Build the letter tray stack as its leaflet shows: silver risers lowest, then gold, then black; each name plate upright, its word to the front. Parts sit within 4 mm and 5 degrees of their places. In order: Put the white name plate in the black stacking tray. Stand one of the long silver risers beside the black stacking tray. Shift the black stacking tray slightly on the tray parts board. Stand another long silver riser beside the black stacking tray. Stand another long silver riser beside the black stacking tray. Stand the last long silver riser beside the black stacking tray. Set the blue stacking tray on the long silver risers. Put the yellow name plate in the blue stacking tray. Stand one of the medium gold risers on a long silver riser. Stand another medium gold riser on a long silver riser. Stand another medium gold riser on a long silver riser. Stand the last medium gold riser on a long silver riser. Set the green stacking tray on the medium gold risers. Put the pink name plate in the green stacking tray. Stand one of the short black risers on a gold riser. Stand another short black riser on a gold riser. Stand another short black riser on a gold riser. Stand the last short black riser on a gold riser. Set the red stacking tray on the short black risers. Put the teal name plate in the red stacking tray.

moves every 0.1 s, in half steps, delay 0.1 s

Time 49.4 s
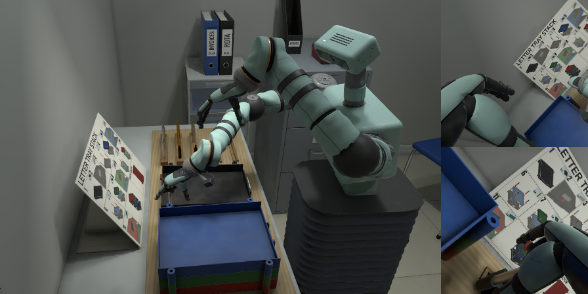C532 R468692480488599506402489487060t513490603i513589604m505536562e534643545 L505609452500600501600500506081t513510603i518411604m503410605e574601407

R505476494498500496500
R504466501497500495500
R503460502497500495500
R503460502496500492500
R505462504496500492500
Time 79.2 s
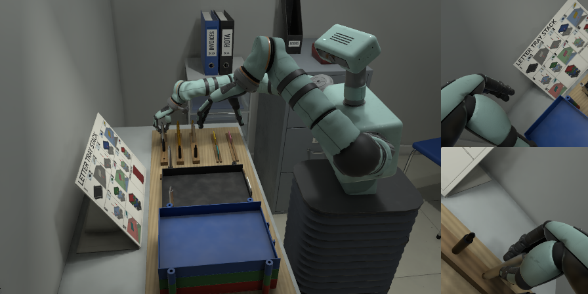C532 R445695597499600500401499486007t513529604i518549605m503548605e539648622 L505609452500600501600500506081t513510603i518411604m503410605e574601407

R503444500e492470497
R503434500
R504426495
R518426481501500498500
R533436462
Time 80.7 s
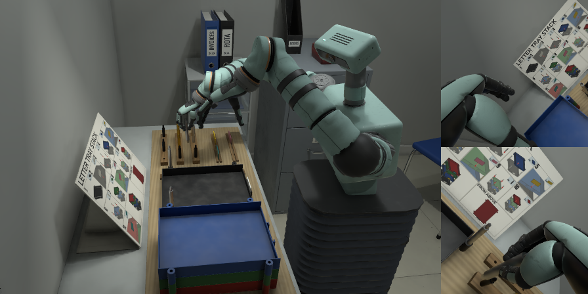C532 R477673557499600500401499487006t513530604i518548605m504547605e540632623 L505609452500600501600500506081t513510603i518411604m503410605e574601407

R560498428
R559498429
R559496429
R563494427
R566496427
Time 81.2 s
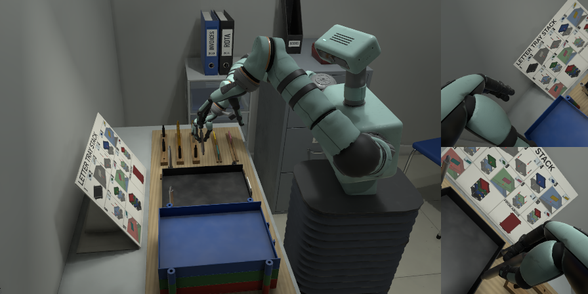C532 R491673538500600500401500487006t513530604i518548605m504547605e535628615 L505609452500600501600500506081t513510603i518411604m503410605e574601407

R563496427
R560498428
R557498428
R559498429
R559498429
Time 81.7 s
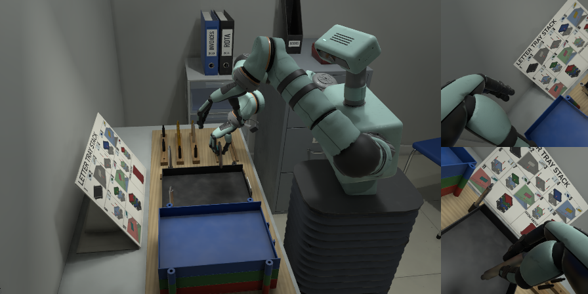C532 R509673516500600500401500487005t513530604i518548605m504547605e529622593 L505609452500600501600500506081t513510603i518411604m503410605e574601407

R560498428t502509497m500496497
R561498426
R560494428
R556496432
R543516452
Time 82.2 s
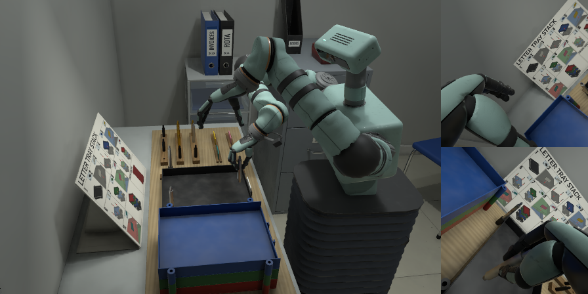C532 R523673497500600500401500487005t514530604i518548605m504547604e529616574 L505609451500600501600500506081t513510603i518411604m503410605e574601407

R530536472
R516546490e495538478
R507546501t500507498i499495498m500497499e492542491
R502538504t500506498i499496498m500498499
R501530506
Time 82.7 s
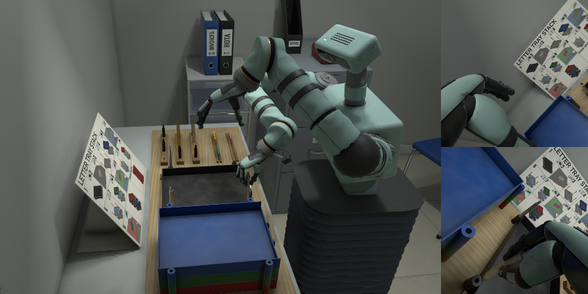C532 R529684491500600500401500487005t514530604i518548605m504547604e529621563 L504609452500600501600500506081t513510603i518411604m503410605e574601407

R502522504m500498499
R503512502
R503504502
hold
hold
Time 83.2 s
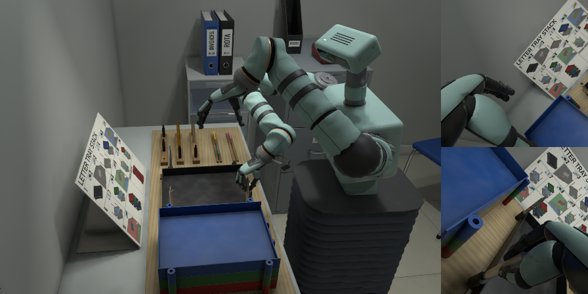C532 R529689491500600500401500487006t514530604i518549605m503547604e529625563 L505609452500600501600500506081t513510603i518411604m503410605e574601407

hold
hold
hold
R502496504
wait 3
R503498502499500502500
R503500502496500505500
R505500504496500505500
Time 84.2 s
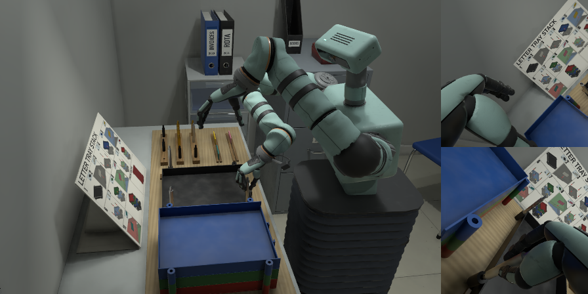C532 R529689492499600499401499487006t514530604i518549605m503547604e529625563 L505609452500600501600500506081t513510603i518411604m503410605e574601407

R505500504496500505500
R503502505
R503502502
R502500501
R502502501t499506499
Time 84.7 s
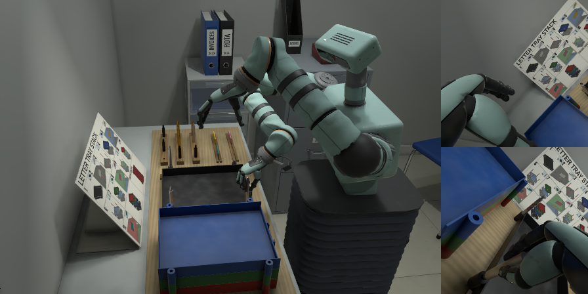C532 R529690492496600497401496487006t514530604i518549605m503547604e529626563 L505609452500600501600500506081t513510603i518411604m503410605e574601407

R502504501
R500504503
R502504504
R503504502
R503506502
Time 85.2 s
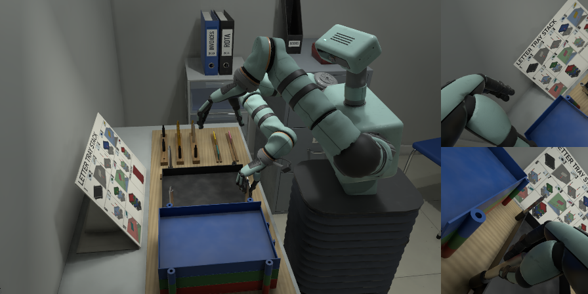C532 R529692492497600497401496487006t513530605i518548605m503547604e528627563 L505609452500600501600500506081t513510603i518411604m503410605e574601407

R502506501
R502504501
R502504504
R502504504
R502504501
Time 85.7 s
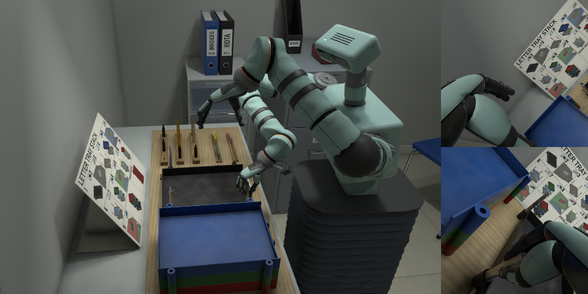C532 R529695492496600497401496487006t513530605i518548605m503547604e528629563 L505609452500600501600500506081t513510603i518411604m503410605e574601407

R502506501t500508497
R502496504t501509497i500495499
Ri500494498m500497499
R502496501
hold
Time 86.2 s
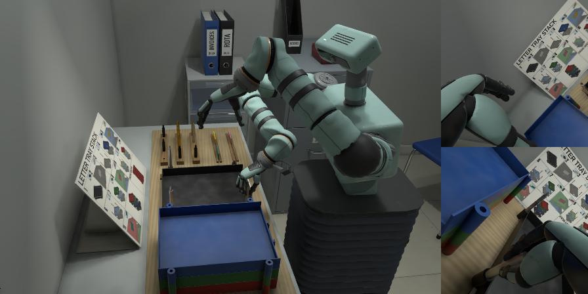C532 R529695492497600497401496487005t513530604i518548605m503547604e528629563 L504609452500600501600500506081t513510603i518411604m503410605e574601407

hold
hold
Rt500506498i499496499m500498499
Rt500502500i500499500m500499500
Rt500499500i500501500m500501500
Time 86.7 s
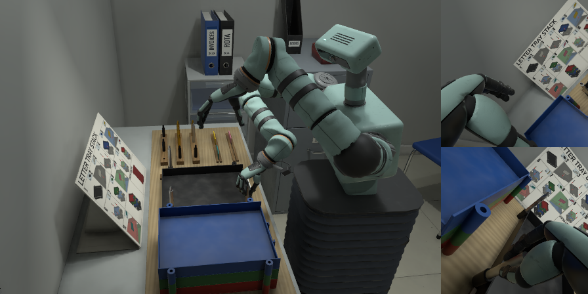C532 R529695492496600497401496487006t513530604i518548605m503547604e528629563 L505609452500600501600500506081t513510603i518411604m503410605e574601407

Rt500499500i500501500m500502500
R503498502t500498500i500502500m500502500
Rt500498500i500503500m500503500
Rt500494500i500507500m500507500
Rt500489500i500511500m500512501
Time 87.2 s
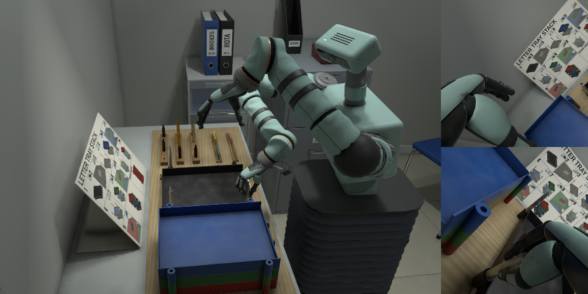C532 R529695492496600497401496487011t513527605i518551605m503550605e528629563 L505609452500600501600500506081t513510603i518411604m503410605e574601407

Ri500510500
hold
Rm501503500
hold
hold
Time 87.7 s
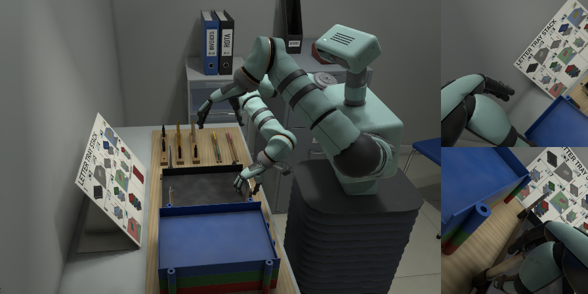C532 R529695492497600497401496487033t512516605i518562605m504562605e528629563 L505609452500600501600500506081t513510603i518411604m503410605e574601407

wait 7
R502488501
R502478501
R503466502
R503456502
R503446502
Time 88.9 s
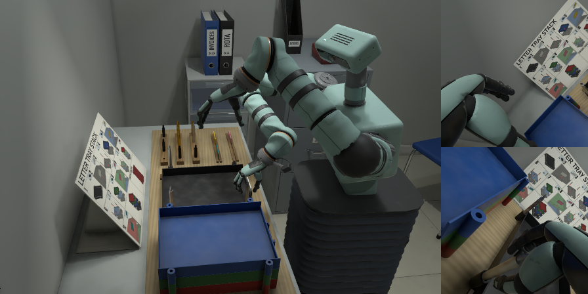C532 R529691492496600497401496487033t512516605i518562605m504562605e529626563 L505609452500600501600500506081t513510603i518411604m503410605e574601407

R501438506
R489444527
R476456553
R467476573e492502581
R462492583e493516592
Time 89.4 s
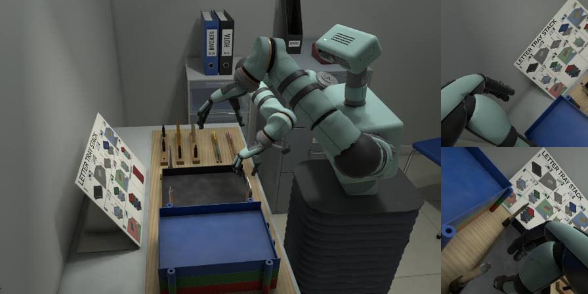C532 R525676500496600497401496487033t512516605i518562605m504562605e529617577 L505609451500600501600500506081t513510603i518411604m503410605e574601407

R460496586503500500500e499518594
R460494583e506518592
R462496583
R461498584
R461498587501500498500
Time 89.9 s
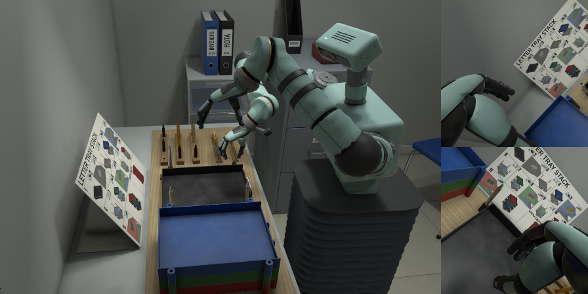C532 R514676523497600498401496486033t512516605i518562605m504562605e532621603 L505609452500600501600500506081t513510603i518411604m503410605e575600407

R461496587
R461496587
R461496587501502498500
R461500587
R461500587
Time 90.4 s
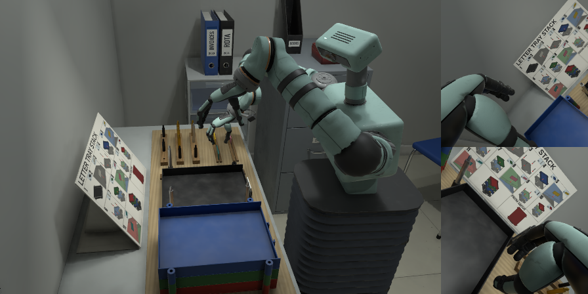C532 R503676547498600498401498487033t512516605i518562605m504562605e543625626 L505609452500600501600500506081t513510603i518411604m503410605e575600407

R463500585
R462500583503500500500
R462500583
R464498581
R464498581500500500500
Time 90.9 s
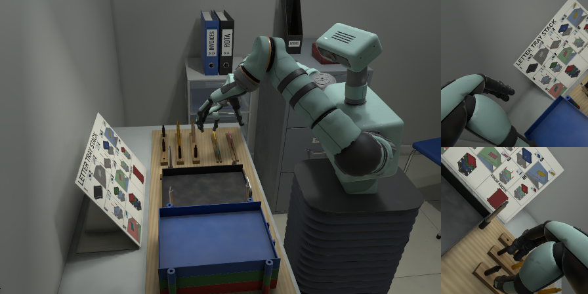C532 R492677571499600499401499487033t512516605i518562605m504562605e556626639 L505609452500600501600500506081t513510603i518411604m503410605e575600407

R464498584
R461496584
R460498583503500500500
R463510578
R470522570
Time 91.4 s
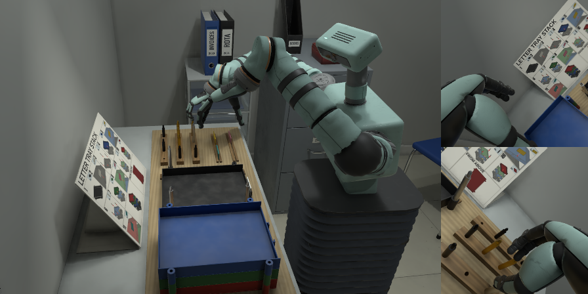C532 R481677594500600500401500486033t512516605i518562605m504562605e562627644 L505609452500600501600500506081t513510603i518411604m503410605e575600407

R482544545
R495562516
R500562503
R501552498
R502540497
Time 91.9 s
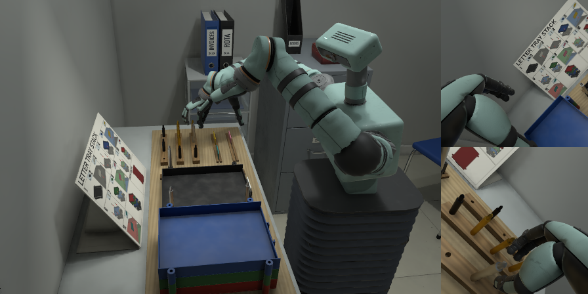C532 R477692602500600500401500486033t512516605i518562605m504562605e562633644 L505609452500600501600500506081t513510603i518411604m503410605e575600407

R504532495
R504522495
R502512497
hold
hold
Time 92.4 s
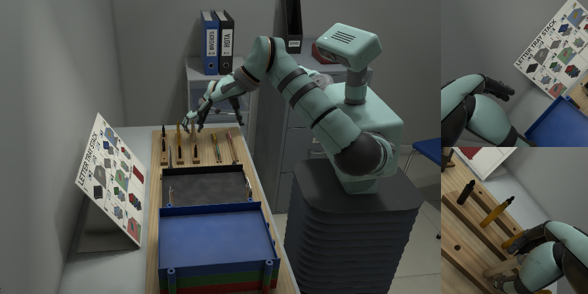C532 R477699601500600500401500486033t512516605i518562605m504562605e561636644 L505609452500600501600500506081t513510603i518411604m503410605e575600407

hold
hold
hold
R502498497
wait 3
Rt500507500i500494500m500494500
R503498500t500513500i500489500m500489500
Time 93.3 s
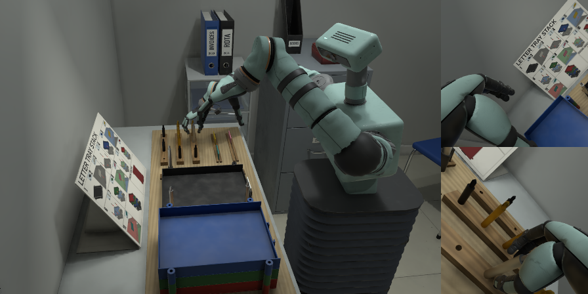C532 R477699601500600500401500487033t512517605i518562605m504562605e561636644 L505609452500600501600500506081t513510603i518411604m503410605e575600407

Rt500513500i500488500m500488500
Rt500503499i499498499m500499499
Rt501507498i499496499m500497499
Rt500501500i500498500m500498500
Rt500504499i500496500m500497500
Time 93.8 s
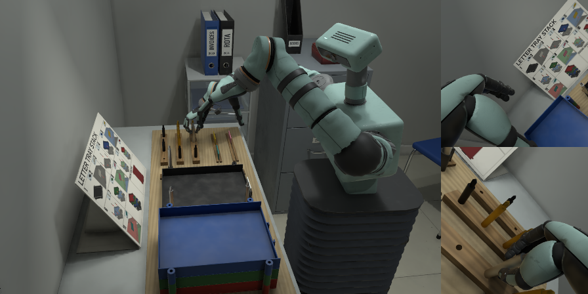C532 R477699601500600500401500487011t513529604i517552605m504553605e561636644 L505609452500600501600500506081t513510603i518411604m503410605e575600407

Rt501507498i500495498m500497499
Rt501505498i500497499m500499499
Rt501503499
Rt500504499m500499500
Rt500505499i499496499
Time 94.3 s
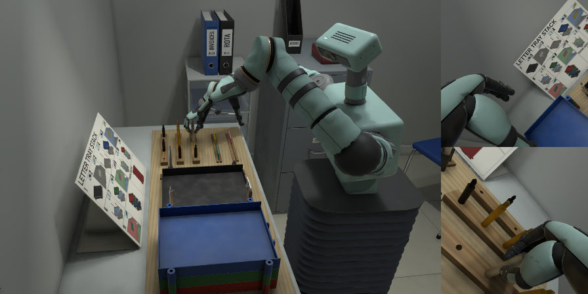C532 R477699601500600500401500487008t513530604i518550605m504550605e561636644 L505609452500600501600500506081t513510603i518411604m503410605e575600407

Rm500498500
hold
Rt501506498i500495498
Rm500498499
Ri500495499
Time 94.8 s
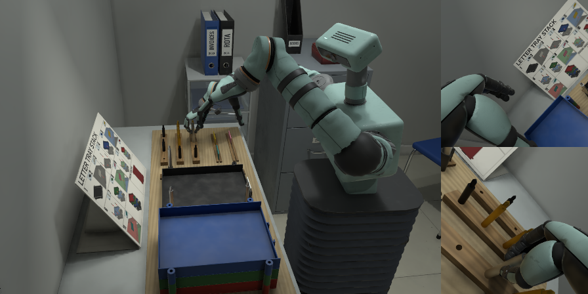C532 R477699601500600500401500487007t513531604i517550605m504550605e561636644 L505609452500600501600500506081t513510603i518411604m503410605e575600407

hold
hold
R504492498
R504486498
R501476498
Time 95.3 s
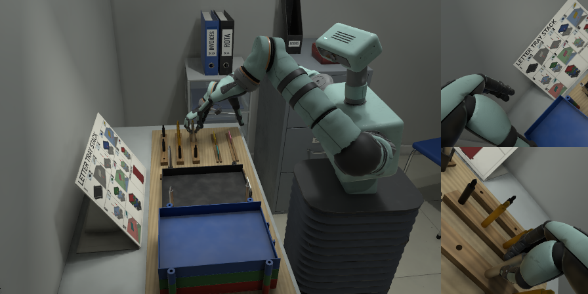C532 R478699601500600500401500487007t513531604i518550605m504550605e561636644 L505609452500600501600500506081t513510603i518411604m503410605e575600407

R501466498
R505454497
R510448490
R524452476
R540464460
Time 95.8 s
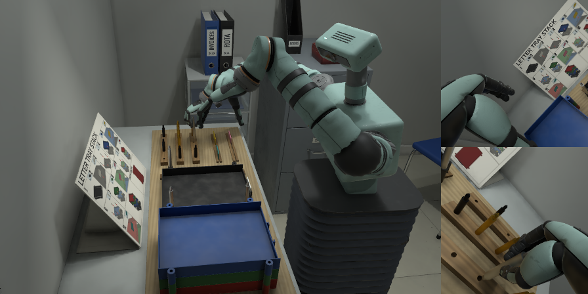C532 R479688599499600500401499487007t513531604i518550605m504550605e563631644 L505609452500600501600500506081t513510603i518411604m503410605e575600407

R554478446
R565490434t501508498i500494498m500498499
R568496431t501509497e492490497
R565496431i499493497m500497499
R562496432
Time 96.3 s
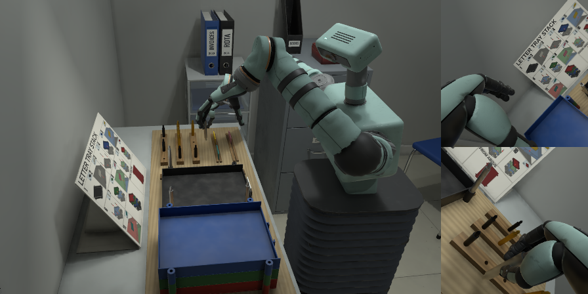C532 R495685583499600500401499487006t513531604i518549605m503550605e563628644 L505609452500600501600500506081t513510603i518411604m503410605e574601407

R562494432
R565498431
R562498435
R556498440
R549498445
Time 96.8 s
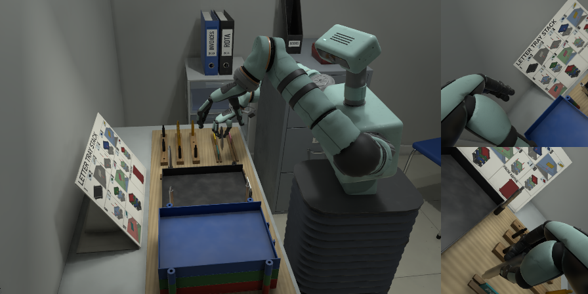C532 R511685564499600500401499487006t513531604i517549605m503549605e554629638 L505609452500600501600500506081t513510603i518411604m503410605e574601407

R543500452
R536502462
R526510474t501507498i500494498
R514516486i500495499m500498500
R507516495498500499500t501506499
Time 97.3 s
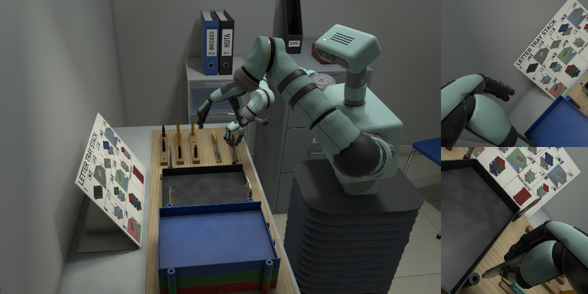C532 R520687554499600500401499487006t513531604i517549605m503549605e546631631 L505609452500600501600500506081t513510603i518411604m503410605e574601407

R503512500
Rt501506498
hold
hold
hold
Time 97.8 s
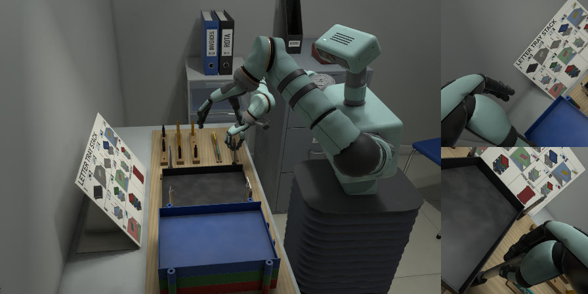C532 R520689553500600500401500487006t513531604i518549605m503549606e545633631 L505609452500600501600500506081t513510603i518411604m503410605e574601407

R503498502500500503500
R505498504502500504500
R504498501
hold
R503500500
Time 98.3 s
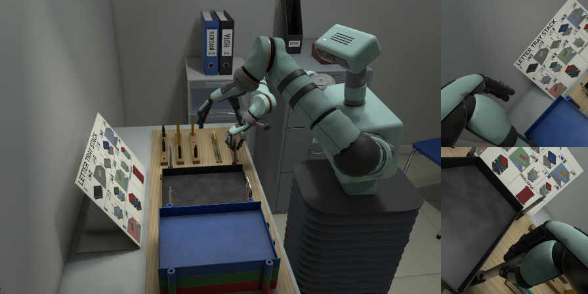C532 R521690554498600500401498487006t513531604i518549605m503549605e545633630 L505609452500600501600500506081t513510603i518411604m503410605e574601407

R503502500
R503502500
R504504501
R504506501t501507498
R502496501t501509497i500493497m501497498
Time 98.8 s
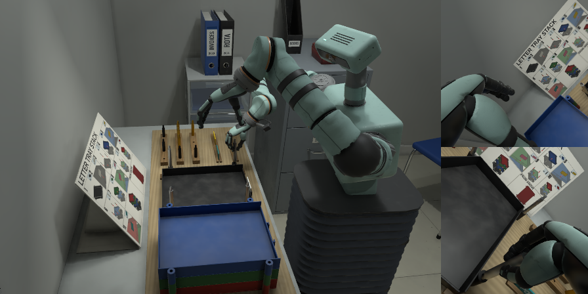C532 R521691553498600500401498487006t513531604i518549605m503549605e545634630 L505609452500600501600500506081t513510603i518411604m503410605e574601407

hold
hold
Ri499494498
hold
hold
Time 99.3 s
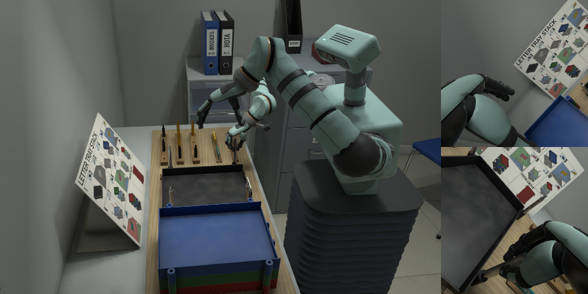C532 R521690554498600500401498487006t513531604i518549605m504550605e545634630 L505609452500600501600500506081t513510603i518411604m503410605e574601407

Rt501506498i499496498m500498499
hold
R500500500
R500502500
R503502500
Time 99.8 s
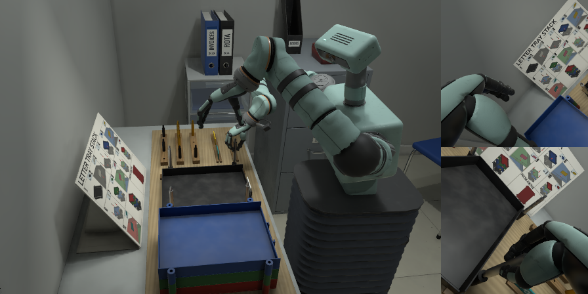C532 R521691553498600500401498487006t513531604i517549605m504550605e545634630 L505609452500600501600500506081t513510603i518411604m503410605e574601407

R503502500
R502502501
R500502500
R500502500
R503504500
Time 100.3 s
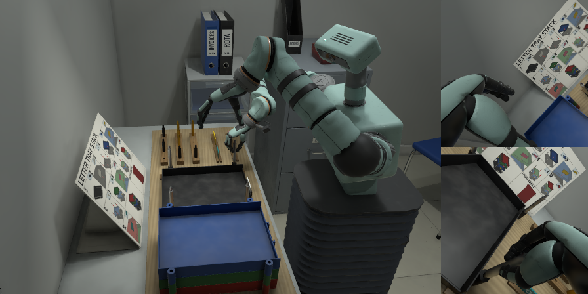C532 R520692553498600501401498487006t513531604i517549605m504550605e545635630 L505609452500600501600500506081t513510603i518411604m503410605e574601407

R504504501
R502504501
R502504501
R502504501
R502506501
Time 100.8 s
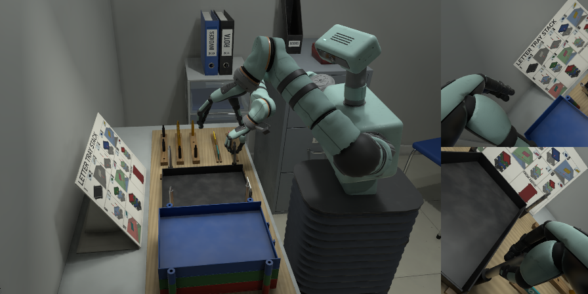C532 R520694554498600501401498487006t513531604i517549605m504550605e545636630 L505609452500600501600500506081t513510603i518411604m503410605e574601407

R503504500498500499500
hold
Rt501508498i500495499
Rt501509497i500494498m500497499
Rt501507498i500495499
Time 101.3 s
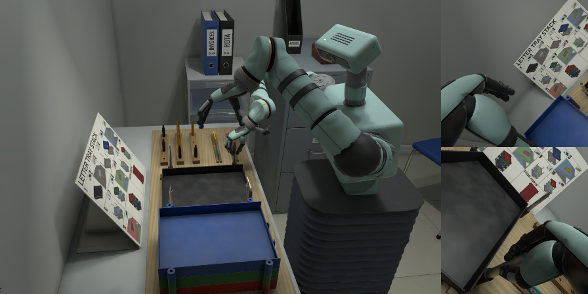C532 R521695553499600500401499487006t513531604i517549605m504550605e545637630 L505609452500600501600500506081t513510603i518411604m503410605e574601407

Rt500503499i500498499m500499500
Rt500499500i500501500m500501500
Rt500498500i500502500
Rt500498500i499502500m500502500
Rt500498500i499503500m500503500
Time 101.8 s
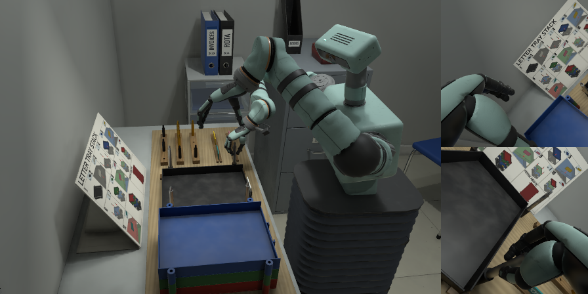C532 R520695553499600500401499487010t513529604i518551605m504551605e545637630 L505609452500600501600500506081t513510603i518411604m503410605e574601407

Rt500494500i500505500m500506500
Rt500491500i500508500m500509500
hold
Rt500494500i500505500
hold
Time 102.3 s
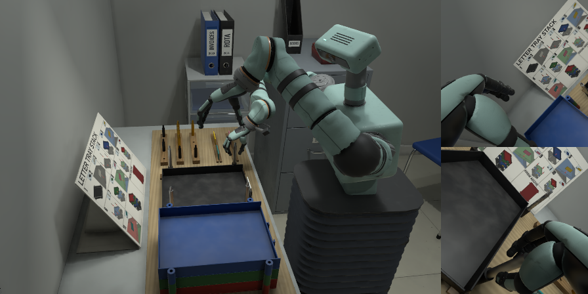C532 R521695553499600500401499487027t513520604i517559605m503560605e545637630 L505609452500600501600500506081t513510603i518411604m503410605e574601407

hold
hold
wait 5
Re500512500
R503496500e503536505
Re508556506
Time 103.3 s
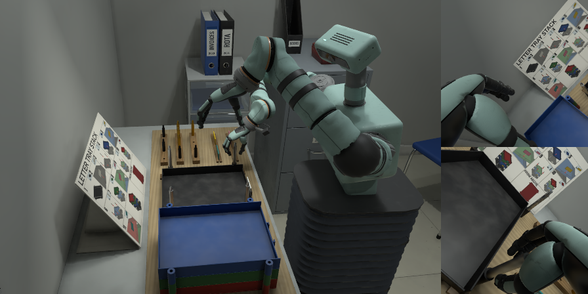C532 R520695553499600500401499487029t513518604i517560605m503561605e545638630 L505609452500600501600500506081t513510603i518411604m503410605e574601407

Re509564505
Ri501501500e512568502 Lm500501500
R502494501t500502500i501500500e508548499 L501500498t500494501i500506501m500506500
R499484502t500506500i500497500m500498500e501512498 L497506495t500489501i500511501m500512500
R497472500t500501500i500500501m500499500 L492514491t500488501i500512501m500512500
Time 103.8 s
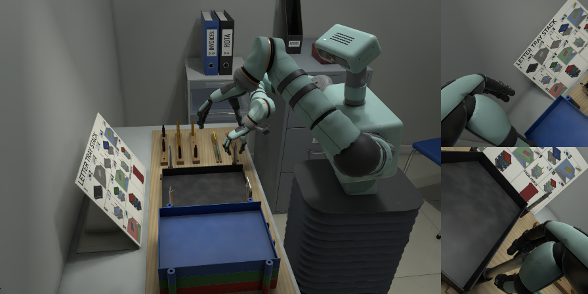C532 R520694554499600500401499487029t513519604i518560605m503561605e548653632 L504609452500600501600500506081t513508604i518414605m503414605e574601407

R494460498t500504500i500497500m500498500 L489520488t500488500i500511500m500512500
R496454489t500497500i500501500m500501500 L486526486500498500500t500489500i500511500m500512500
R497452478 L483532486t500488500i500511500m500512500
R501452457m500501500 L479538481t500487500i500511500m500512500
R505452435 L475544477t500498500i500501500m500501500
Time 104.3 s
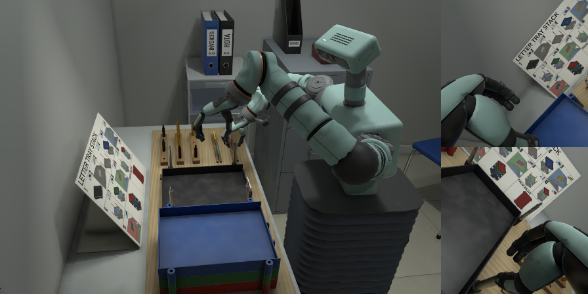C532 R519682548499600500401499487028t513520604i518560605m503560605e541644626 L499618447500600501600500507041t513488605i518434606m503434605e574606405

R510458423501500498500 L470548474500498500500t500490499i500506499m500503499
R514468419 L467552471t500499500i500504500m500503500
R520478417 L468554472499498502500t500497500i500505500m500505500
R524490415 L470554474t500499500i500501500m500500501
R524496415 L468554472500498503500t501486497i500509498m500504499
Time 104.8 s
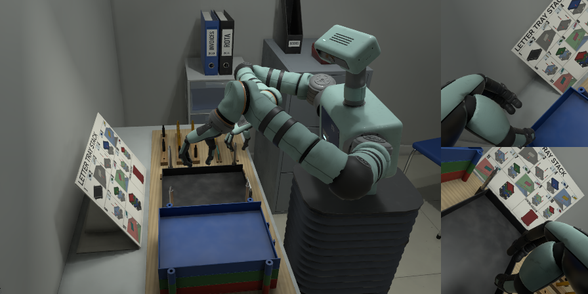C532 R522675528500600501401500487029t513519604i518560605m503560605e531635606 L490632440500600500600500509031t513483605i518439605m504439605e572612403

R524496415 L464554471t500498500i500501500m500502500
R522494415 L466554473500498500500t500493499i500506499m500504499
R520496417e497498411 L467554474t499506501i500496501m500500501
R523498416e501504412 L467554474499498502500m500499500
R526498416e506502413 L467554474
